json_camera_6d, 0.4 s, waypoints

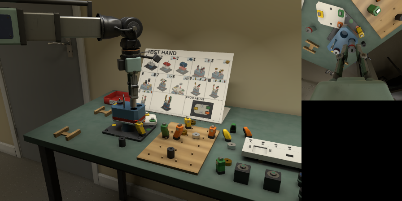R -63 -26 916, 3 94 34, 32 32 -89, 23. Base. Camera 456, -2 -94 -35
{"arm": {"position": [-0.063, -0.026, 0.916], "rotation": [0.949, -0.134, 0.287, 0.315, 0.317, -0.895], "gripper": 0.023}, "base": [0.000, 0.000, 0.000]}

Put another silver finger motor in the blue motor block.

{"arm": {"position": [-0.063, -0.015, 0.920], "rotation": [0.953, -0.130, 0.274, 0.302, 0.323, -0.897], "gripper": 0.000}, "base": [0.000, 0.000, 0.001]}
